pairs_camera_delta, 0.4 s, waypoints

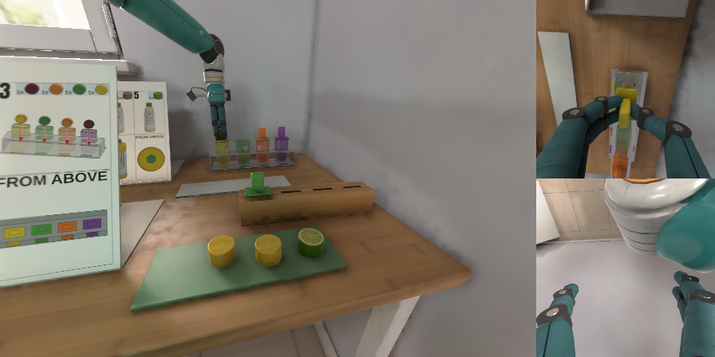R 217 -67 -375, 22 87 45, -21 -40 89, 126, tips 0 -75 146, 12 74 147, -12 74 147. L -154 -144 585, 3 94 35, -22 -34 92, 7, tips 0 12 144, 12 -12 146, -12 -13 146. Base. Head 52 24. Camera 218, 0 -91 -41

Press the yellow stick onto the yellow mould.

R: position x=+0 y=+0 z=+0 index index_x=+0 index_y=+0 index_z=+0 middle middle_x=+0 middle_y=+0 middle_z=+0 | L: position x=+0 y=-16 z=-8 rotation rx=+0.0 ry=+0.0 rz=+0.1 grip=+10 thumb thumb_x=+0 thumb_y=+6 thumb_z=+0 index index_x=+0 index_y=-6 index_z=+0 middle middle_x=+0 middle_y=-6 middle_z=+0 | base forward=+0 left=+0 turn_left=+0.0
